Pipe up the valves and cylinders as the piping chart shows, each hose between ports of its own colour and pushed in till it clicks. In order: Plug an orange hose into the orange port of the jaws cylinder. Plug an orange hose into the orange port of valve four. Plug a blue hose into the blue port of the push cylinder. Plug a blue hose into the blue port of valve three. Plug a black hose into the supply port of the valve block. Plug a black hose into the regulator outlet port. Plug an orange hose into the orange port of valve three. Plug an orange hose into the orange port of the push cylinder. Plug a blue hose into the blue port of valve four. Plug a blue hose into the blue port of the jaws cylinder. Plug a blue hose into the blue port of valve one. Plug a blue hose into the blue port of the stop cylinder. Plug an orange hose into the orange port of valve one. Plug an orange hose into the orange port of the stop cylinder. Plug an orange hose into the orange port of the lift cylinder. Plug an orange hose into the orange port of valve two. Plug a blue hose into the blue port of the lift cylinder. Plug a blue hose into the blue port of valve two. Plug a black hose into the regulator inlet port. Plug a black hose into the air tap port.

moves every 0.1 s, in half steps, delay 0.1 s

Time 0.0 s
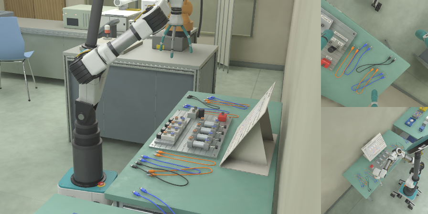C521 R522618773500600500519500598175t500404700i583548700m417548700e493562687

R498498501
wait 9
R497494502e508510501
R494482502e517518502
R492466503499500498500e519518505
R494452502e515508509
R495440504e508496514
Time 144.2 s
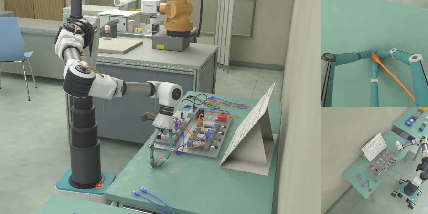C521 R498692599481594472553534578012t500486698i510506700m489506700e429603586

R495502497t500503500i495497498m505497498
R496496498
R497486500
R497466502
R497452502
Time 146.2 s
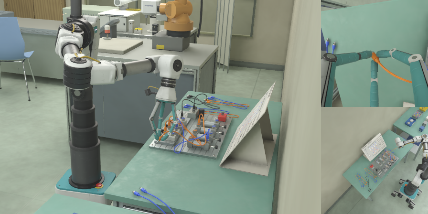C521 R504663604489596473582524552011t500488699i510505699m490505699e429594584

R522454528497540480500
R526460533498540481500
R530468535500540480500
R533474538500540480500
R534480540500540480500
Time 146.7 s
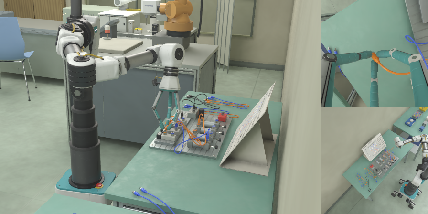C521 R510655611495597474597511523011t500488699i510505699m490505699e434594586

R535484541501540479500
R537490540501540479500
R535496541502538480500
R536496543502538480500e527506512
R536498543502540480500e527506512
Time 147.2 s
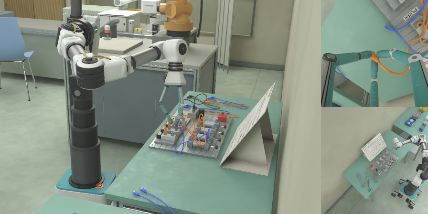C521 R519654620502597476600496492011t500488699i510505699m490505699e441596589

R538496542504540479500
R535498541504540479500
R536498543505540481500
R536500543505540481500
R538500542507540479500
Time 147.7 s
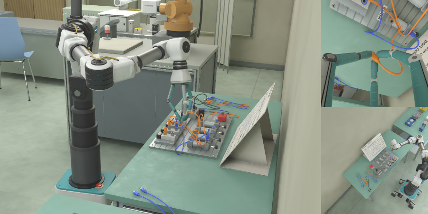C521 R528654629510597477591482462011t500488699i510505699m490505699e448598593

R535504541507540479500
R534512540507538479500
R530524538508536481500
R526548530506530485500
R520570525504520489500e506534513
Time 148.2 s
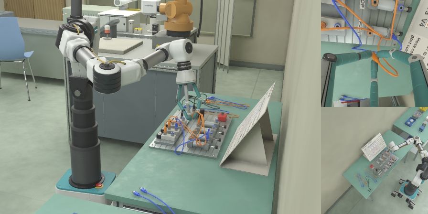C521 R536658637517596478572473436010t500488699i510505699m490505699e453603597

R511576517
R503564508500504497500
R500540503
Rt500503498m506498498
hold
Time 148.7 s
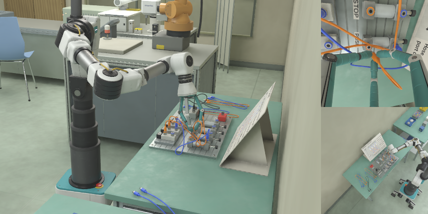C521 R538671638518596478568472433010t500488699i510505699m490505699e453609598

hold
hold
R497508502
R495518504m507499498
R495520504
R497516502t500502500
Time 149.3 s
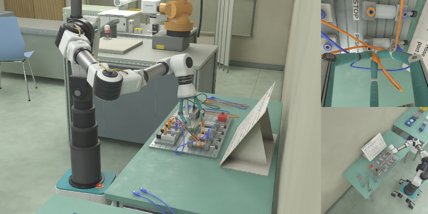C521 R538673639518596478569472433010t500489698i510505699m490505699e452610599

Rm506498498
Ri493497498
hold
hold
R500498503505500503500
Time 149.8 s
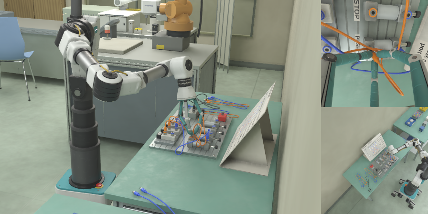C521 R538675639518596478569472433010t500489698i510506699m490506699e452610599

R500498503510500510500
R500498500518500516500
R500498500523500520500
R500498500527500522500
R500498500527500522500i493497497
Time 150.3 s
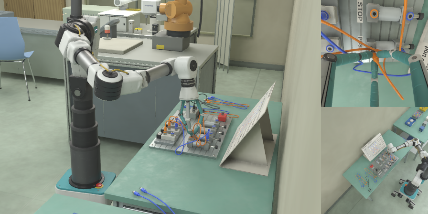C521 R537675639508599489571487430009t500489698i509506699m491506699e454609599

R498500501520500515500
Ri494497498
hold
hold
hold
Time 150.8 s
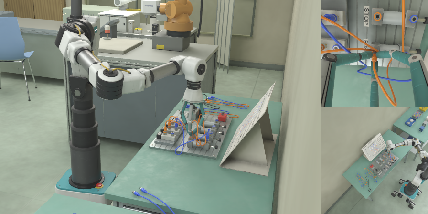C521 R537675640500600500571500430009t500489698i509505699m491505699e454609599

R501498504499500508500t500506498i488494496m512494496
R504500505498500514500t500513495i480489491m521490491
R505506506498500514500t500516493i476487488m525487488
R501510504t500517493i476486488m525486488
R497510502t500516494
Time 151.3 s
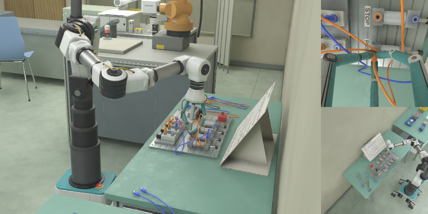C521 R537676640493600500571505430006t500491697i508505698m491505699e459609602

hold
hold
R497508505497500500500
R497508505494500499500
R497512505
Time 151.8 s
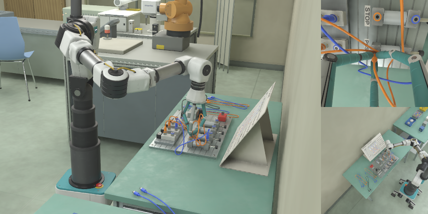C521 R537676640493600499571504430006t500491697i508505698m491504698e459609603

R495516504
R495520504
R496522501500500500500
R497522502
hold
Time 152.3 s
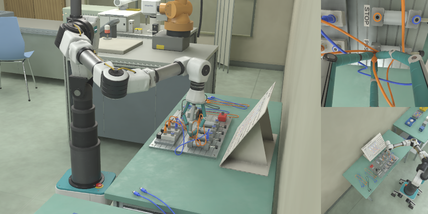C521 R537677640494600497571502430006t500491697i507505698m491504698e459610603

hold
hold
R497504502t500513495i480488491m523488490e498496497
R497498502t500505498i490494496m512494495
R497496502t500496502i502501501m500501500
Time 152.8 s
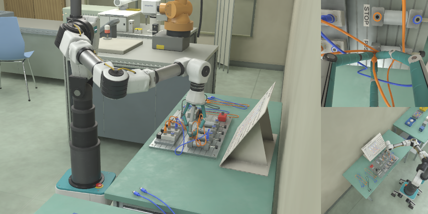C521 R537678640494600497571503430007t500490697i508505698m491504698e459609603

R497496502t500493502i506503502m495504501
R497492502t500493502i507504502m495504501
R497488502i506503501m496504501
R498474501t500499500i502501500m499501500
R498460501
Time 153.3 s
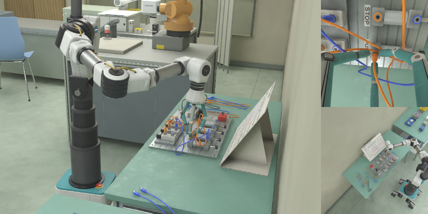C521 R537676640493600497571503430022t500483699i515509700m485509700e459608602

R500440503
R500424503
R500400503e509446493
R497384500e509422488
R491372489e497398480
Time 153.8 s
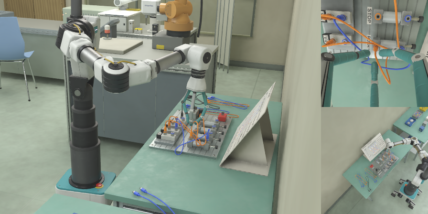C521 R537658640494600497571502430021t500483699i515509699m486509699e460599601

R481376472501500502500e483394475
R465398443505500503500e460418465
R451426419508498507500e443452461
R440460397508498507500e430482456
R436480390508500507500e423494457
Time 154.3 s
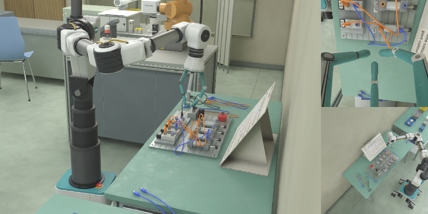C521 R530638626491600501571507430021t500483699i515509699m486509699e451583593

R434492387508500507500
R434496387508500507500
R434498387507498505500
R434498387507498505500
R432498388507498505500
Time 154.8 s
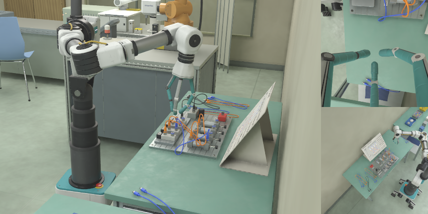C521 R515637600487599507572514431021t500483699i515509699m486509699e434583585

R432498388506500508500
R434498387506500508500
R434498387505500506500e461496490
R434496387507498505500e468492492
R432496388507498505500
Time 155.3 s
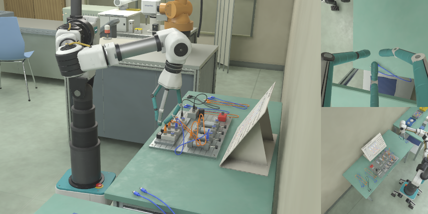C521 R500638575482598513571521433021t500483699i515509699m486509699e423582582

R432500388507498505500
R435510391507500505500
R441534399505500506500
R449560413505500506500
R465590439505498506500
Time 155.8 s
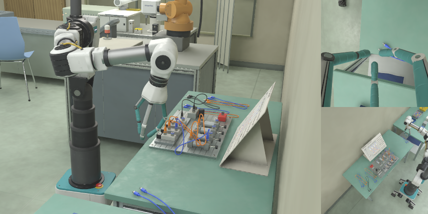C521 R486643551478596519570529435021t500483699i515509699m486509699e421584582

R477612465507498505500
R489624486507498505500e536536510
R495628497504498505500e541538511
R498628501
R498624504500500500500
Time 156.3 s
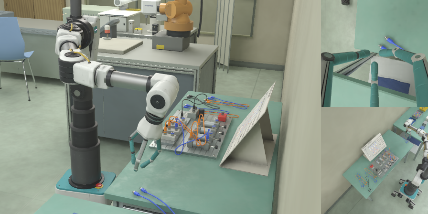C521 R484671546474594523570535437021t500483699i515509699m486509699e427591584

R498602504
R498576504
R498540504
R497516505
hold
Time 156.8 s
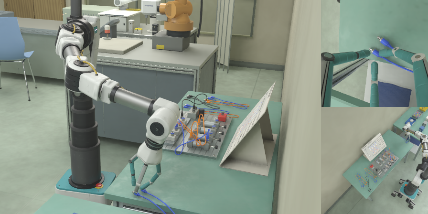C521 R484687546474594524570535437021t500483699i515509699m486509699e430597585

hold
hold
R501502504500498500500t500502500i498499500m502499500
R502510506497496500500i496498499m504498499
R502516506t500503499i495497498m505497498
R498516504t500501500i499499500m501499500
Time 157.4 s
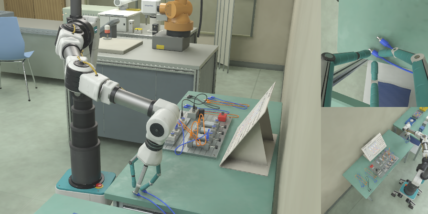C521 R484688546474594522571534438016t500485699i512507699m488507699e430598585

R494514505t500503499i497498499m503498499
R493510508t500500501i502501501m498501501
R493506508t500502500i497499500m502499500
R493502508t500498501i502501501m497501501
R493502508m498501501
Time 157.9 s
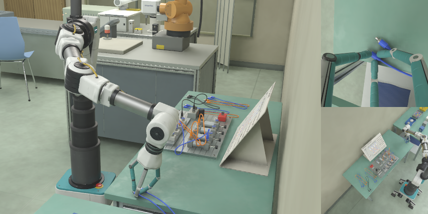C521 R483691547474594522571534438012t500488699i510506699m490506699e430599585

R492502509i502501501
R491502507
R491504507t500501501i498499500m502499500
R491504507t500499501i495497500m504498500
R492502509t500499500m504498500
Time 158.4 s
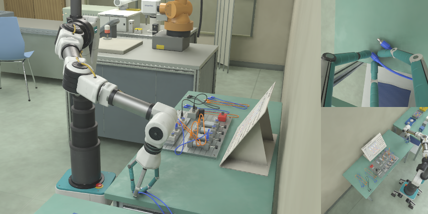C521 R482692547474594522571534438014t500487699i511506700m488506699e428599585

Rt500501500i498499499m502499499
Rt500506499i495498498m505498498
R497494505
R498484504i495497498m504497498
R497466502i495496498
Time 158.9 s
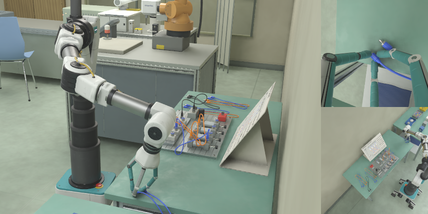C521 R482692548474594522571534438012t500487699i510506700m489506700e427598584

R497452502
R497458502
R498476504
R498490504m505499499
hold
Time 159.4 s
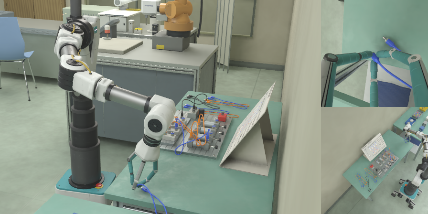C521 R482685548474594522571534438010t500489699i510505700m490505699e425596583

hold
hold
hold
hold
hold
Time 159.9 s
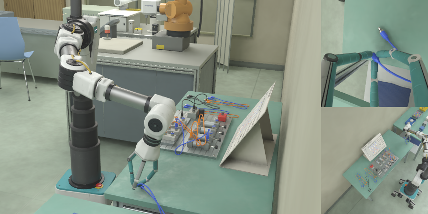C521 R482685548474594522571534438010t500489699i510505700m490506699e425596583

hold
hold
hold
hold
hold
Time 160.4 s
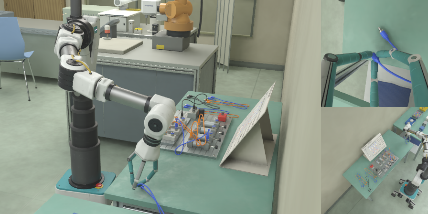C521 R482685548474594522571534438010t500489699i510505700m490506699e425596584

hold
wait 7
Ri494498498
hold
hold
hold
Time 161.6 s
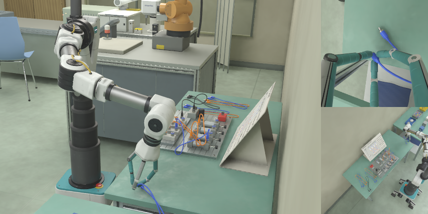C521 R482685548474594522571534438010t500489699i510506700m489506700e425596583

hold
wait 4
Rt500502499i495497498m506499498
hold
hold
hold
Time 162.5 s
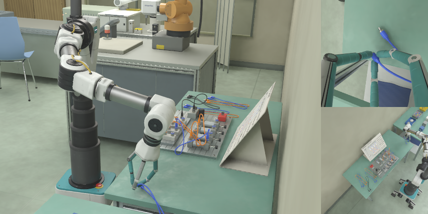C521 R482685548474594522571534438010t500489699i510506700m490506699e425596583

R501472512
R505444522t500503499i493497497m506498498e495480497
R508410532499500498500i492497497m507497498e479468493
R509392541496502495500e471466489
R514386553492504493500e461466490
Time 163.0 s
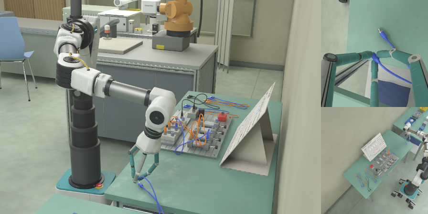C521 R483675551475594521571533438010t500489699i510506699m490506699e420591582

R518390565489504489500
R524408583486506488500
R530430599486506488500
R535456612486506488500
R538478620487506487500
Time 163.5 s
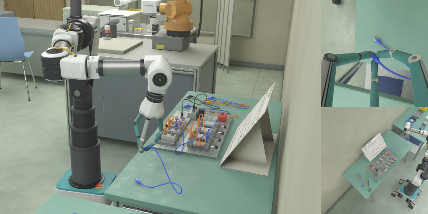C521 R489655568483598512571520432010t500489699i510506699m490506700e410586580

R539490624487506487500
R538496626487506487500
R539496624486506486500
R539498624488506484500e528502503
R539498624488506484500e534502504
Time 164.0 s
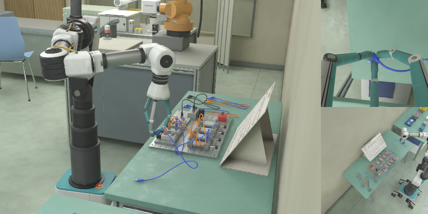C521 R499654594494600501569505428010t500489699i510506699m490506700e413587581

R539498624489506486500
R539498624488506484500
R539498624488506484500
R538498626488506484500
R539498624489506486500e587514526
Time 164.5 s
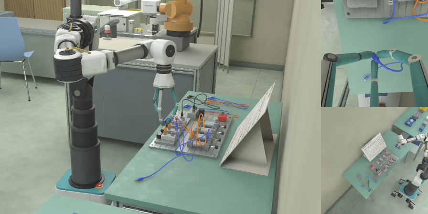C521 R509654621505599490565489425010t500489699i510506699m490506700e427589583

R538506623490504487500e592516532
R538518616491504489500e595518540
R530548593494502492500
R521576565
R509582534
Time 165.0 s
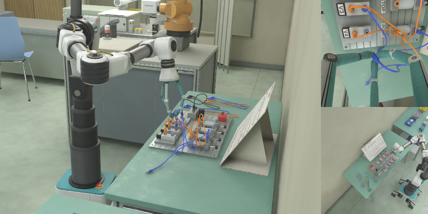C521 R517659645513598483561479424010t500489699i510506699m490506700e446595591

R501568514
R498538504t500504499i493496497m507496497
hold
hold
hold
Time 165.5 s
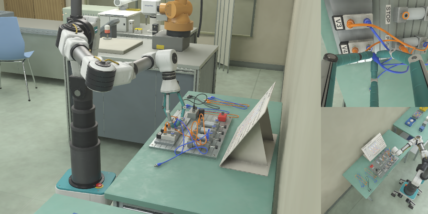C521 R518670647513598483561479424009t500489699i510505699m490505699e447599592

hold
hold
R497510502
R497522502
R496526501
R498520501
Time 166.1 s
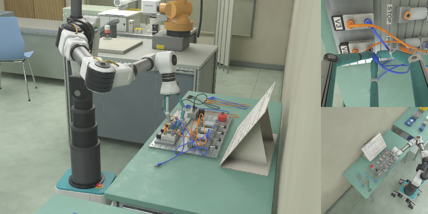C521 R518673647513598483561479424009t500490699i510505699m490505699e446601592

hold
hold
hold
R497500502502500503500
R497500502507500505500
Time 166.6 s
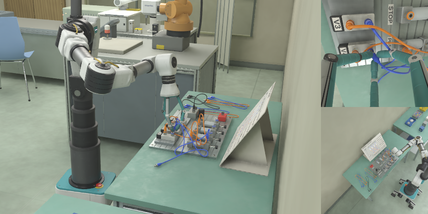C521 R518675647513598484561479424009t500490699i510506699m490506699e446601593

R498500504513500510500
R498500504518500514500
R498500504521500517500
R497500502521500517500
R497500502514500512500
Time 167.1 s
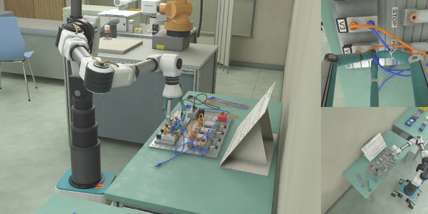C521 R518675648503600496562495422008t500491698i509506699m490506699e446600592

hold
hold
hold
R493502511488498494500t500504499i491494497m509495497
R491502515477498487500t500508497i486491495m515492495
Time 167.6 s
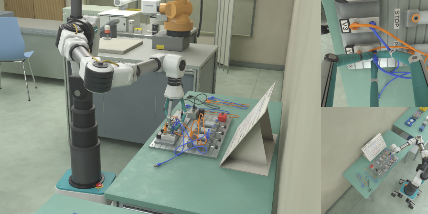C521 R517675648501600497562497422008t500491698i509506699m490505699e446600592

R491506515479500489500t500510496i483490493m517491493
R495510509t500510496m517490493
R497514505496500498500i483490493
R495516504e496500498
R495516504i483489493
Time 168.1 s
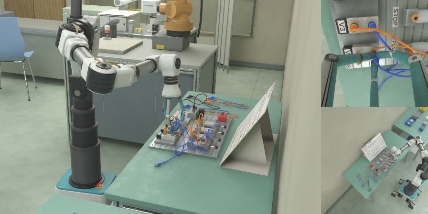C521 R517676649507599488562486423006t500493697i509506699m490505699e448601593

hold
hold
hold
R494512505497500492500t500514494i477485489m524487489
R491512505494500487500t500515494i475485488m525486488
R489516506494500487500
